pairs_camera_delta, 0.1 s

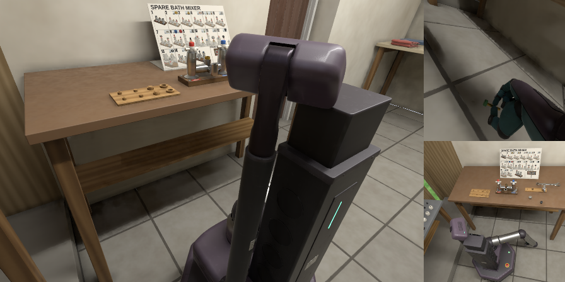R 280 446 1376, -13 91 40, -87 -30 40, 0, tips 17 37 106, 19 53 107, 7 44 66, -10 41 59, -22 41 53. Base. Camera 1151, 5 -84 -53

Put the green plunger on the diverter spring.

position x=+2 y=-29 z=-18 thumb thumb_x=+0 thumb_y=+2 thumb_z=-1 index index_x=+0 index_y=-2 index_z=-2 middle middle_x=+0 middle_y=+1 middle_z=-1 ring ring_x=+0 ring_y=+0 ring_z=+0 little little_x=+1 little_y=+0 little_z=-1
